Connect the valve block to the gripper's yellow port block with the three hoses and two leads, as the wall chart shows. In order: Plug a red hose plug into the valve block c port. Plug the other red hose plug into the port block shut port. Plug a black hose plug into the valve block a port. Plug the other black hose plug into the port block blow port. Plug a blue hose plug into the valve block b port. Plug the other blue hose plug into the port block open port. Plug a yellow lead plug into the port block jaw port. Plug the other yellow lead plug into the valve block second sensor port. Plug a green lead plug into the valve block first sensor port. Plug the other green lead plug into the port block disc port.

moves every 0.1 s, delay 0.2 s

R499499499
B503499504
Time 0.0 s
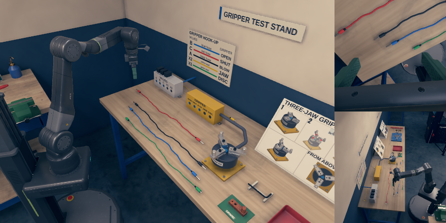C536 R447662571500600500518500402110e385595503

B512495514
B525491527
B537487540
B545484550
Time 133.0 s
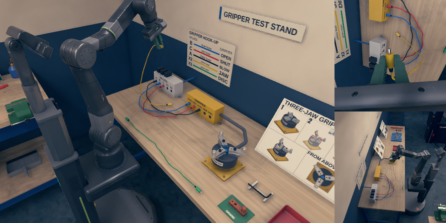C536 R489610544525593528439538431013e414585464

R497505496499500501500
R493512490497499502500
R491520485496497503500
R489526483495496504500
R489530481495496505500
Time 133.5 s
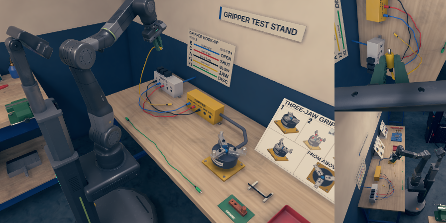C536 R487614541523594526439535429013e412585461

R490532481495495505500
R492532481495494504500
R494532480494494504500
R498532481494493503500
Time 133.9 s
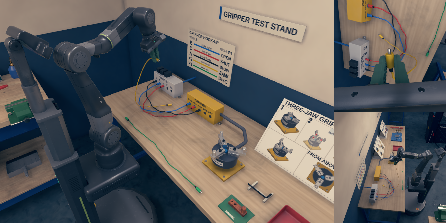C536 R482628533515597520442525422013e408586457

R502532484495492503500
R505532485495492503500
R507531485495491502500
R511530485496490502500
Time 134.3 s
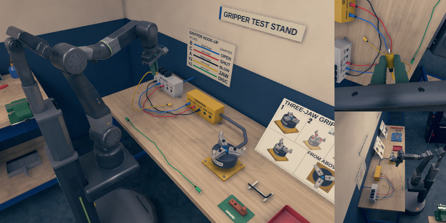C536 R482642525508599514451516414013e407586458

R514530485496490502500
R516530484496489501500
R517531483496488501500
R517530484496488501500
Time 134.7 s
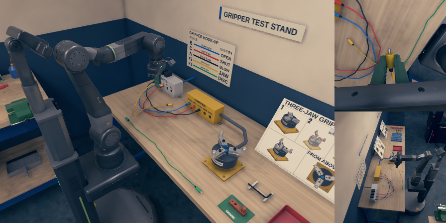C536 R487656518503600508464509407013e410585463

R518529486496488500500
R520528488496487500500
R522527489497486500500
R521529492498485500500
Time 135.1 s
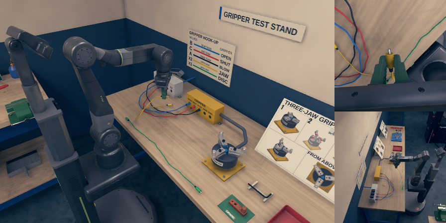C536 R495670511500600503483503402013e418585471

R518530496499484500500
R520528501499484499500
R523524506500484499500
R525521511500485500500
